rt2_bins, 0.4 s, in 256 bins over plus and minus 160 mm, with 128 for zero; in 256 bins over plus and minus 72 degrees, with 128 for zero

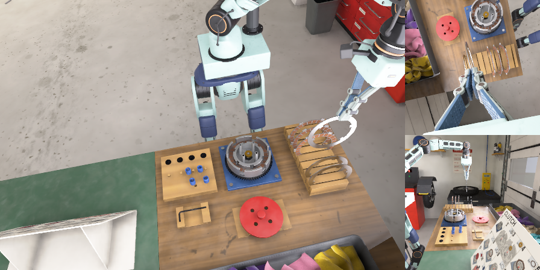R 562 222 322, 2 -25 -97, -100 -2 -1, 1. Base. Camera 1024 -135 903, -63 -2 -77, 13 98 -13

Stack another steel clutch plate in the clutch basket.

0 139 80 117 142 109 145 255 128 128 128
